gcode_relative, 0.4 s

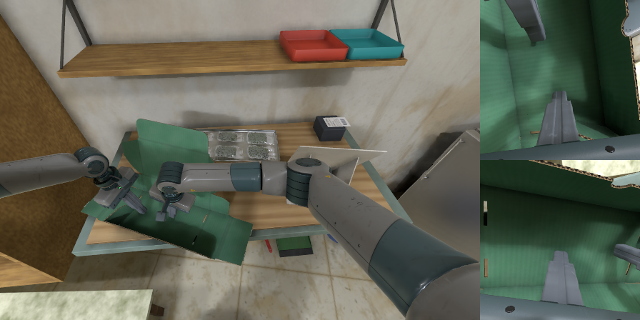R 524 241 860, 14 24 -96, 28 92 28, 0. L 537 354 864, 1 -21 -98, -95 30 -8, 0. Base. Head 0 46. Camera 137 4 1539, 69 0 -72, 0 -100 0

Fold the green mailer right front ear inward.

T1 G91 G1 X-39.3 Y-36.5 Z54.6 A-0.9 B0.8 C-0.5 S0.3
T2 G91 G1 X-2.6 Y-42.3 Z-0.8 A-4.7 B0.0 C0.1 S0.0
